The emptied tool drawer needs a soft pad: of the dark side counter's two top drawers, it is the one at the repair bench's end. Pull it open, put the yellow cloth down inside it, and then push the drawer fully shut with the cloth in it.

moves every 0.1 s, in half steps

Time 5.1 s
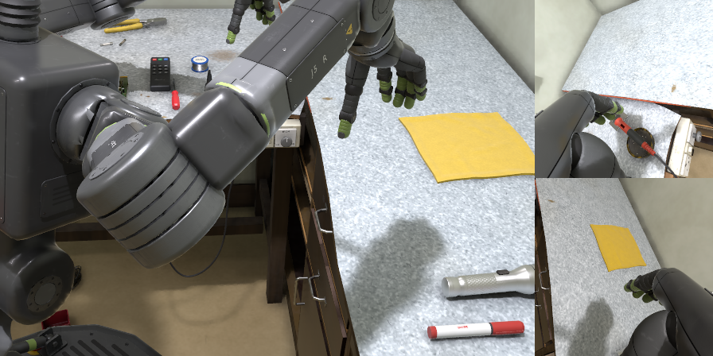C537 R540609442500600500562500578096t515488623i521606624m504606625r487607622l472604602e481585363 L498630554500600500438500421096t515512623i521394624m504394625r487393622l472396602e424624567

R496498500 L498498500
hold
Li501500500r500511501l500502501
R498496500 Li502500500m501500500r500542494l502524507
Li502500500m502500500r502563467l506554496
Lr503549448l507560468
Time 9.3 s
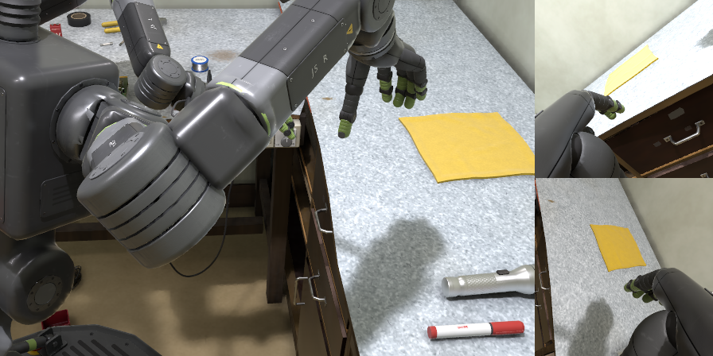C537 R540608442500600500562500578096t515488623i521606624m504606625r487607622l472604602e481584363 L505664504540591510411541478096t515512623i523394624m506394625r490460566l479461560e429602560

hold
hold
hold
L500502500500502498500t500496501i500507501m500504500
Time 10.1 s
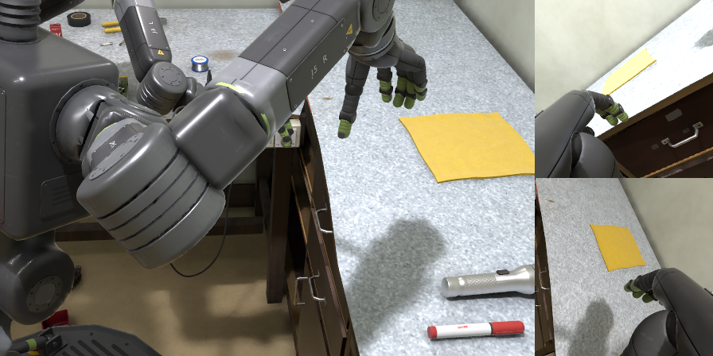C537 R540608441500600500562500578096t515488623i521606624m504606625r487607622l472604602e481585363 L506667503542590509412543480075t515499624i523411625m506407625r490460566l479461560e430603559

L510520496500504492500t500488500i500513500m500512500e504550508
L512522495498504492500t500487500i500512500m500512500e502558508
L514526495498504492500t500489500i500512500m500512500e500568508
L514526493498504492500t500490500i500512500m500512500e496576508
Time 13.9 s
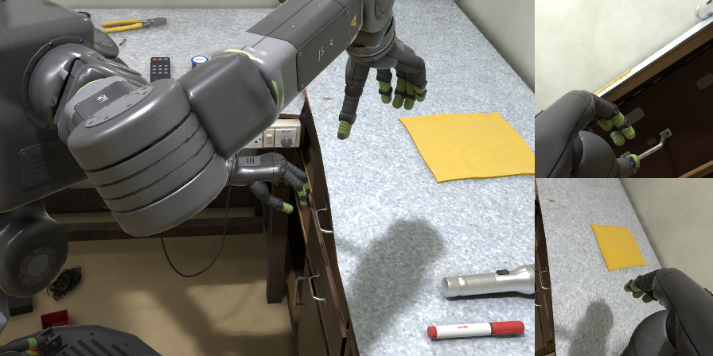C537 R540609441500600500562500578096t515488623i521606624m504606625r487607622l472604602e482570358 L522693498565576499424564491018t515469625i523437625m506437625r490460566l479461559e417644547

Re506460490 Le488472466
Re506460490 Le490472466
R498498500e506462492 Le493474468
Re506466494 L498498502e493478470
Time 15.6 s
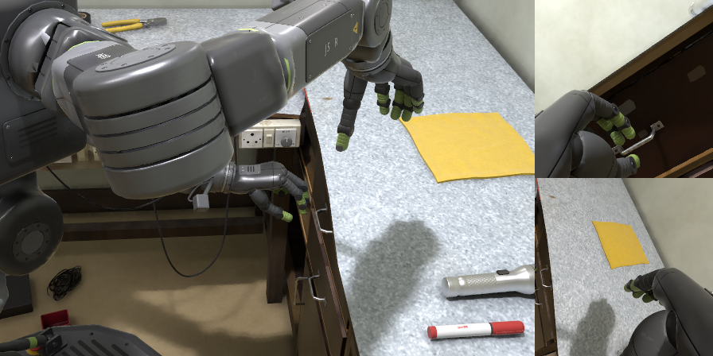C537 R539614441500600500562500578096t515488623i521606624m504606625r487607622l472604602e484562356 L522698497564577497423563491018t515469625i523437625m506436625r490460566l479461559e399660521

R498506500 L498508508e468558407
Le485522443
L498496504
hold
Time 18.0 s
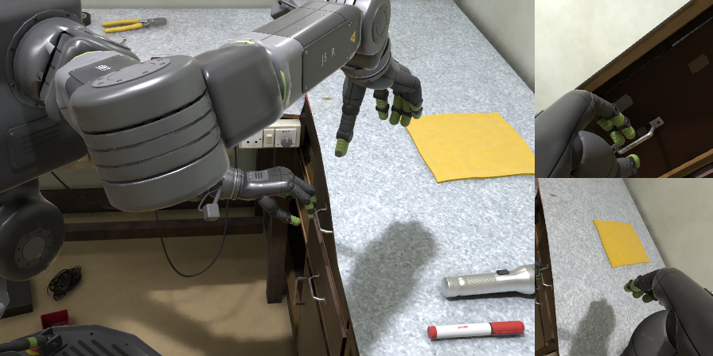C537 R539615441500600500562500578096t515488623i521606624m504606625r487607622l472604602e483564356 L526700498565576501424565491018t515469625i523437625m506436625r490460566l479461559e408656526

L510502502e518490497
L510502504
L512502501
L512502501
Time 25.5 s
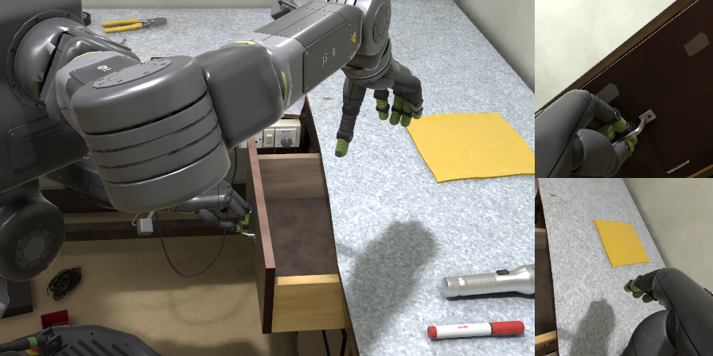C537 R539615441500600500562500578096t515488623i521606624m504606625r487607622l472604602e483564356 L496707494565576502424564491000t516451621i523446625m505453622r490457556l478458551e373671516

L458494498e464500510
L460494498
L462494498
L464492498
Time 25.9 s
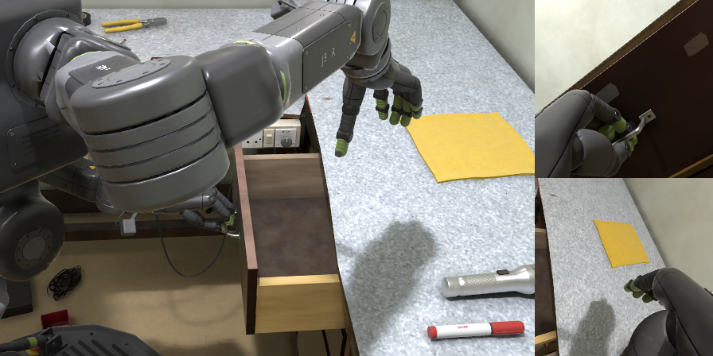C537 R539615441500600500562500578096t515488623i521606624m504606625r487607622l472604602e483564356 L489707493565576502424565491000t516451621i523446625m505453622r490457556l478458551e366672517

L468492499
L474492499
L484494501
hold
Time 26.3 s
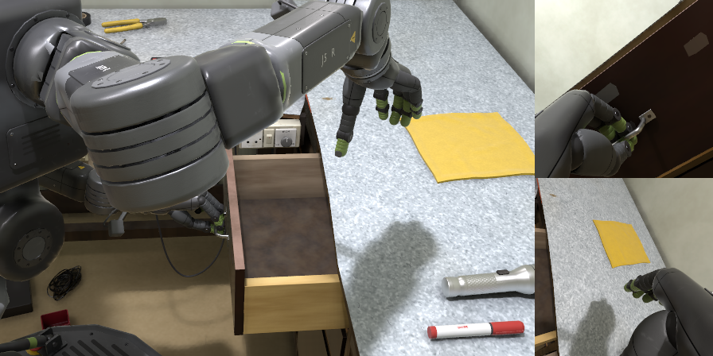C537 R539615441500600500562500578096t515488623i521606624m504606625r487607622l472604602e483564356 L485707493565576502424565491000t516451621i523446625m505453622r490457556l478458551e362671517

hold
L496492502
L492492500
L486492501
L484492501
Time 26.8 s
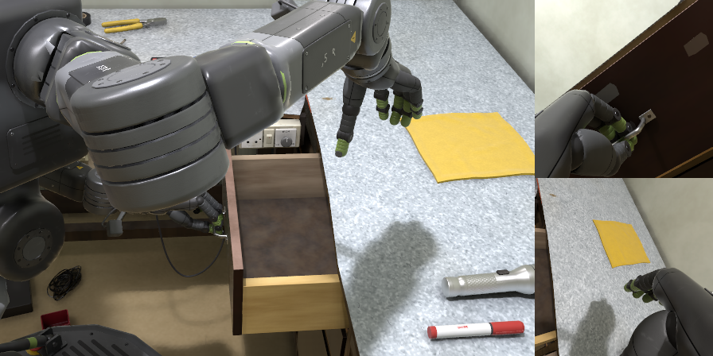C537 R540615441500600500562500578096t515488623i521606624m504606625r487607622l472604602e483564356 L484707493565576502424564491000t516451621i523446625m505453622r490457556l478458551e361671517

L482492501
L484492501
L484492501
L484492501
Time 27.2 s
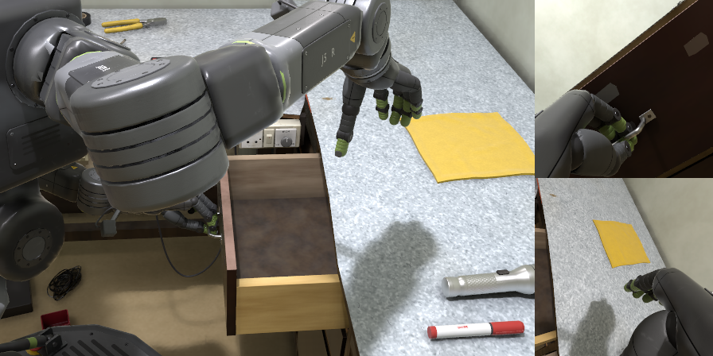C537 R539615441500600500562500578096t515488623i521606624m504606625r487607622l472604602e483564356 L481707492565576502424564491000t516451621i523446625m505453622r490457556l478458551e359671517

L484492501
L484492501
L484492501
L484492501
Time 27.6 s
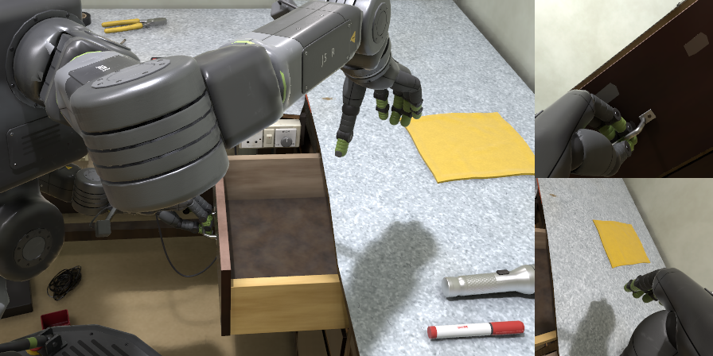C537 R539615441500600500562500578096t515488623i521606624m504606625r487607622l472604602e483564356 L479707492565576502424564491000t516451621i523446625m505453622r490457556l478458551e357671517

L484492501
L484494501
L484494499
L482494501
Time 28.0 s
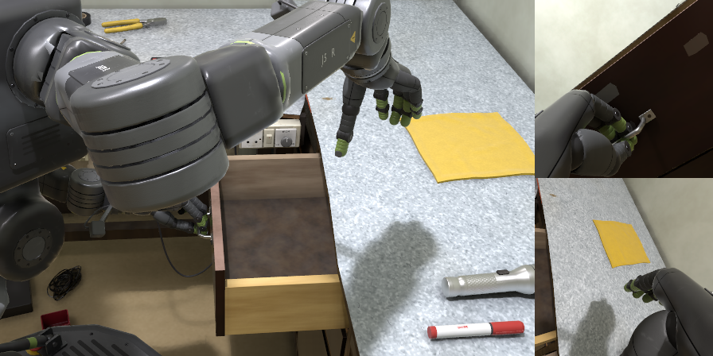C537 R539615441500600500562500578096t515488623i521606624m504606625r487607622l472604602e483564356 L476707492565576502424565491000t516451621i523446625m505453622r490457556l478458551e354671517

L482494501e486496507
L482494501
L484492501
L484494501
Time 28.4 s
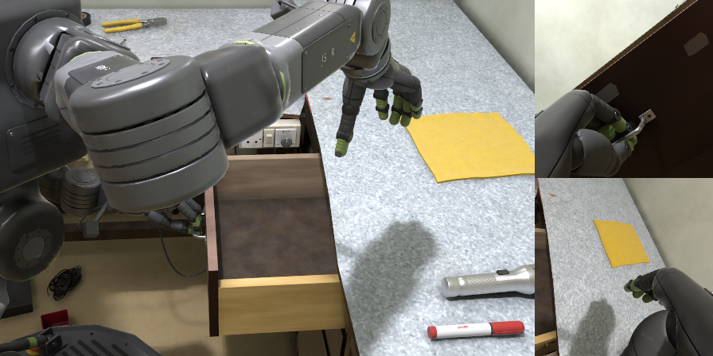C537 R539615441500600500562500578096t515488623i521606624m504606625r487607622l472604602e483564356 L474707492565576502424565491000t516451621i523446625m505453622r490457556l478458551e352670517

L484494501
L482494501
L482494501
L484494501
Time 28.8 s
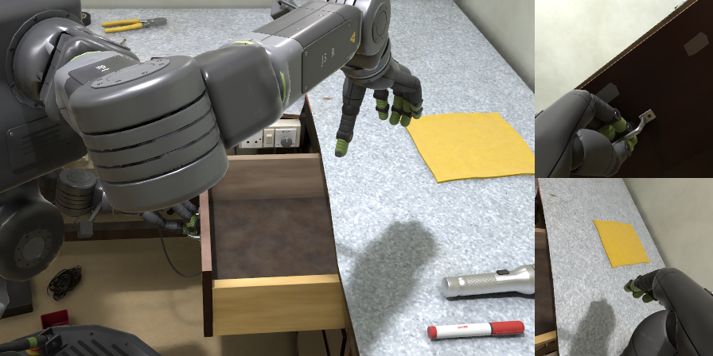C537 R539615441500600500562500578096t515488623i521606624m504606625r487607622l472604602e483564356 L471707491565576502424565491000t516451621i523446625m505453622r490457556l478458551e350670517

L484494501
L484494501
L484494501
L484494501
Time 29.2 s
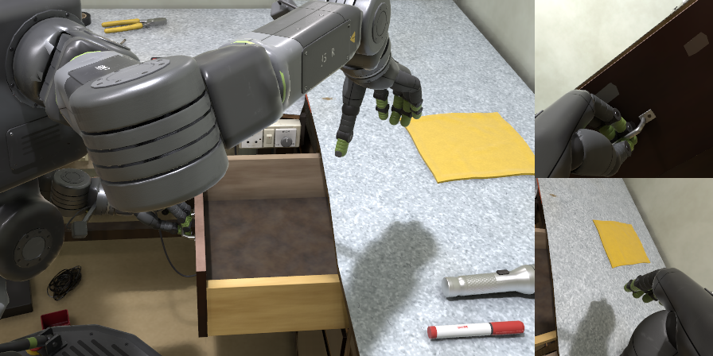C537 R539615441500600500562500578096t515488623i521606624m504606625r487607622l472604602e483564356 L469707491565576502424565491000t516451621i523446625m505453622r490457556l478458551e347670517

L482494499
L482494499
L482494499
L484494501
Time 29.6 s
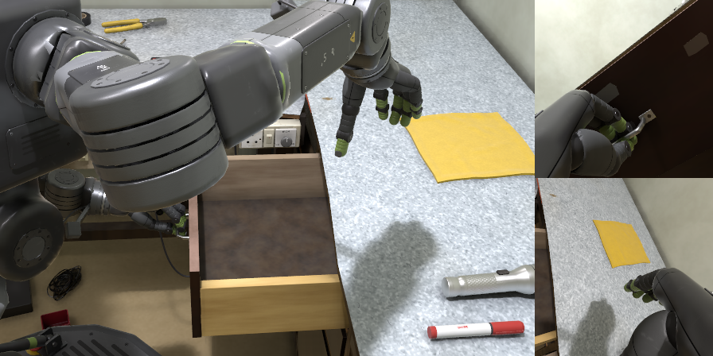C537 R539615441500600500562500578096t515488623i521606624m504606625r487607622l472604602e483564356 L466707491565576502424565491000t516451621i523446625m505453622r490457556l478458551e345669516

L484494499
L484494499
L482494499
L482494499
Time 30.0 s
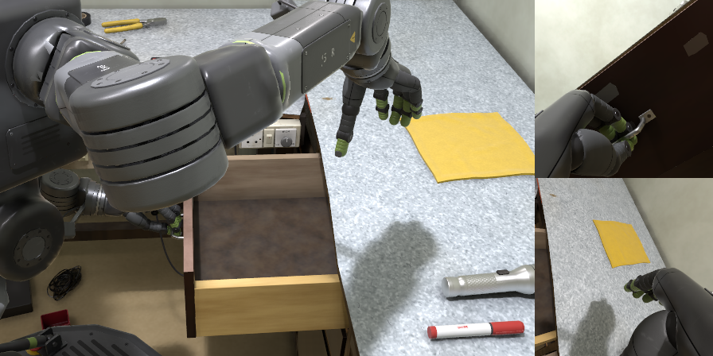C537 R539615441500600500562500578096t515488623i521606624m504606625r487607622l472604602e483564356 L464707491565576502424565491000t516451621i523446625m505453622r490457556l478458551e343668516

L484494499
hold
L494494500
hold
hold
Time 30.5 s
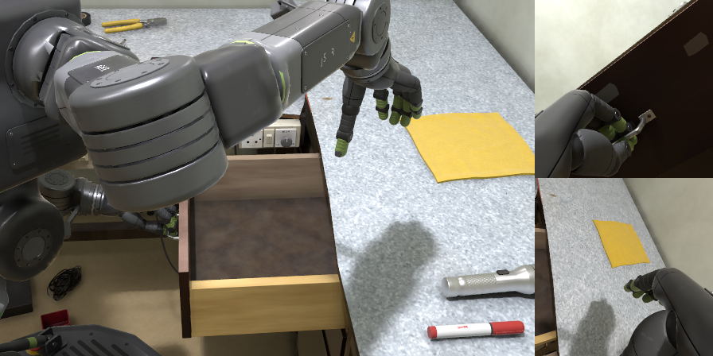C537 R539615441500600500562500578096t515488623i521606624m504606625r487607622l472604602e483564356 L462707490565576502424565491000t516451621i523446625m505453622r490457556l478458551e341668516

R509502518500502500500t500505501i500495501m500494500r500495500l500496502
R517504531500504500500t500511501i500489501m500489500r500489500l500492504
R526508545500506500500t500511501i500487501m500488500r500488500l500493504
R530510551500506500500t500512500i500488500m500488500r500488500l500495502
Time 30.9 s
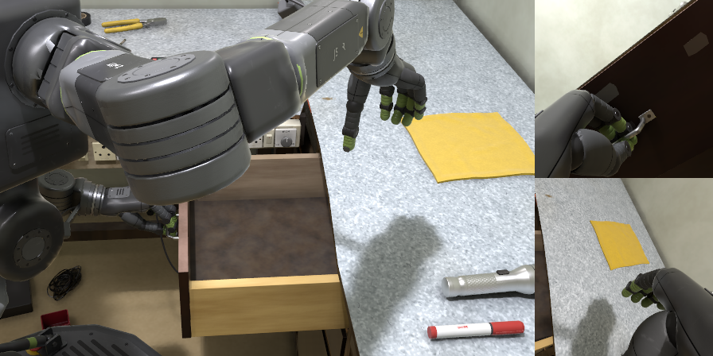C537 R542616446500600500564500577082t515498624i521594626m504596625r488596622l472597606e489564358 L462707490565576502424565491000t516451621i523446625m505453622r490457556l478458551e341668516

R535510559500508500500t500512500i500489500m500488500r500488500l501494503
R539512562500508498500t500506500i500498500m500499500r500494500l501493503
R541514566500510498500t501521499i500490500m500494500r500495500l500492502
R543516570500510500500t500503500i500498500m500496500r500498500l500494501
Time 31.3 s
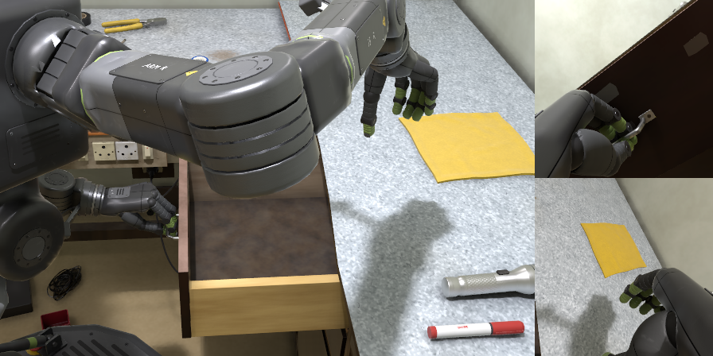C537 R550619457500600500568500573059t515512625i521585626m504588625r488586622l473589609e503568366 L462707490565576502424565491000t516451621i523446625m505453622r490457556l478458551e341668516

R543516572500512500500t501515498i500491499m500493499
R545518574500512498500t499493500i500502500m500499500
R545520570500512498500i500503500e582672582
R545522568500512500500e567670601
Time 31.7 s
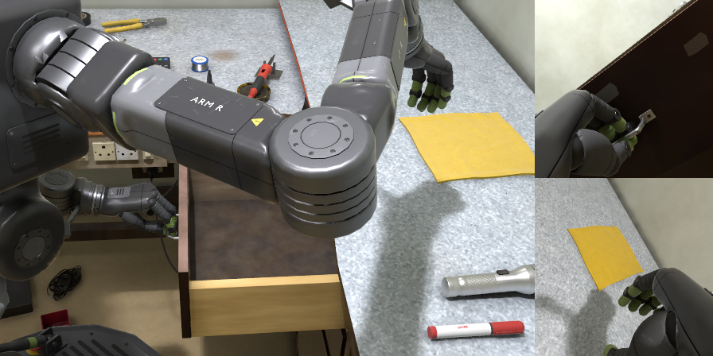C537 R557622469500600500573500568050t515517624i521581626m504582625r488584622l472586609e520592380 L462707490565576502424565491000t516451621i523446625m505453622r490457556l478458551e341668516

R545522572500514498500t500496500
R545524576500514498500
R546524578498514498500
R545524576498512498500
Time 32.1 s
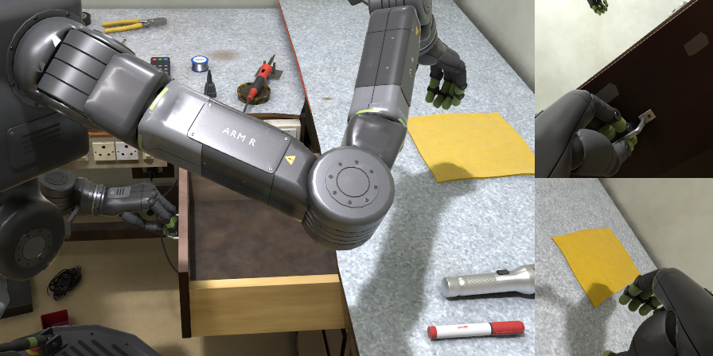C537 R568628484499600500580501560058t515510624i521583625m504583625r488584622l472586609e528613401 L462707490565576502424565491000t516451621i523446625m505453622r490457556l478458551e341668516

R543526574500514498500
R543528568500514496500
R541528564500514496500
R541530562500514498500
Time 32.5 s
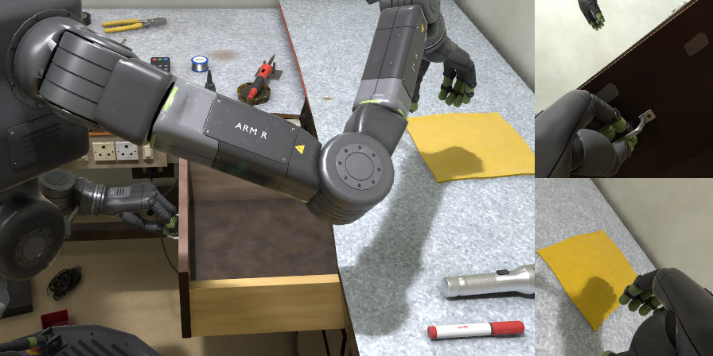C537 R576634498499600500586501552058t515510624i521583625m504583625r488584622l472586609e530618418 L462707490565576502424565491000t516451621i523446625m505453622r490457556l478458551e341668516

R539530558500516498500
R536530554500516498500
R532530551500516496500
R530532549500514496500
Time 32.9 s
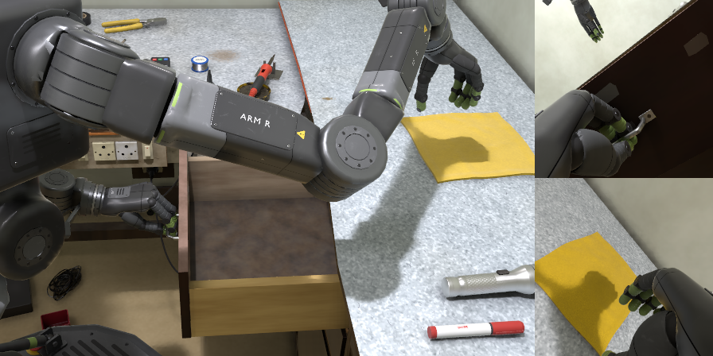C537 R584641509499600499591501542058t515510624i521583625m504583625r488584622l472586609e530620432 L462707490565576502424565491000t516451621i523446625m505453622r490457556l478458551e341668516

R528532545502514498500
R526532541502514498500
R524530535500516498500
R519532531500514498500
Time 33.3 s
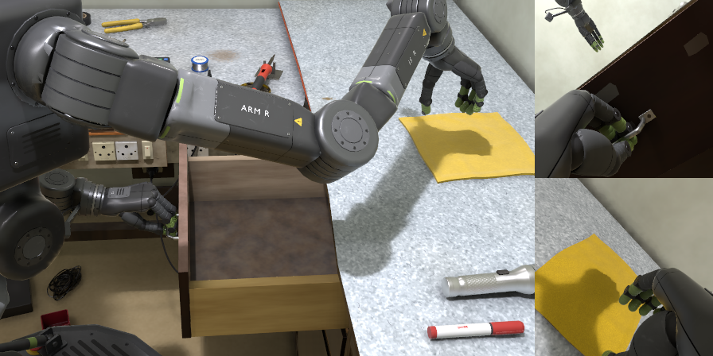C537 R589648517499600500594501533058t515510624i521583625m504583625r488584622l472586609e528621442 L462707490565576502424565491000t516451621i523446625m505453622r490457556l478458551e341668516

R517530527500514498500
R513532523500514498500 L496494500
R513530519500514498500
R511530516500512498500
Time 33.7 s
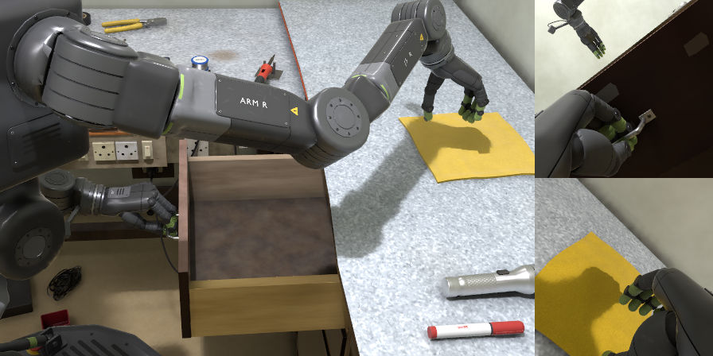C537 R593655522499600499597501524058t515510624i521583625m504583625r488584622l472586609e526621450 L462707490565576502424565491000t516451621i523446625m505453622r490457556l478458551e341668516

R509528514502510498500
R505528512500510498500
R504526510
R502524508
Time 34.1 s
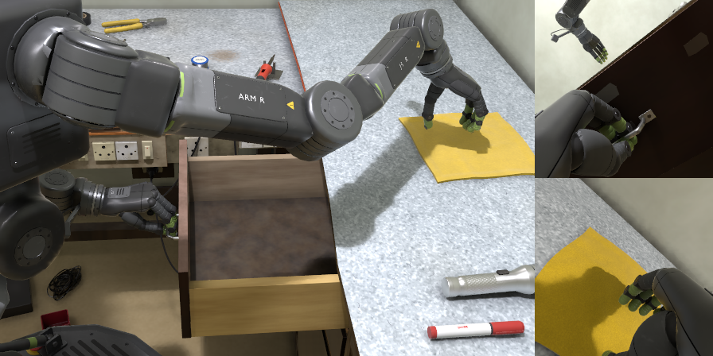C537 R594661525500600499598500518058t515510624i521583625m504583625r488584622l472586609e524621455 L462707490565576502424565491000t516451621i523446625m505453622r490457556l478458551e341668516

R502520504
R500520502
R500516502
R498514502
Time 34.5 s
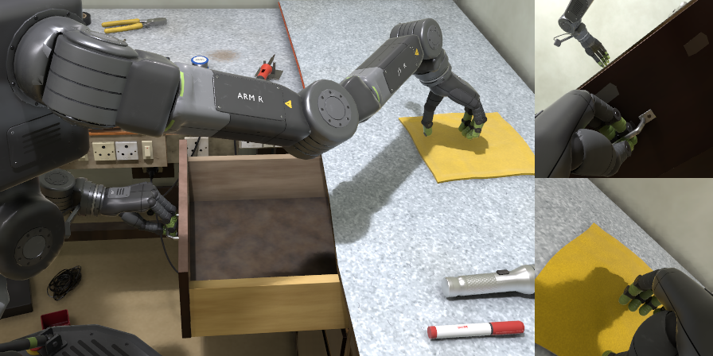C537 R595665525500600499598500518058t515510624i521583625m504583625r488584622l472586609e523622457 L462707490565576502424565491000t516451621i523446625m505453622r490457556l478458551e341668516

R498508502
hold
hold
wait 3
R496494498
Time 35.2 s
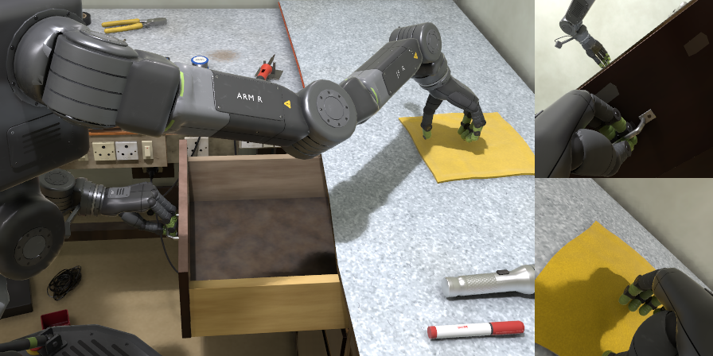C537 R595667526500600499598500518058t515510624i521583625m504583625r488584622l472586609e523622457 L462707490565576502424565491000t516451621i523446625m505453622r490457556l478458551e341668516

R496492498
hold
hold
hold
R496498500
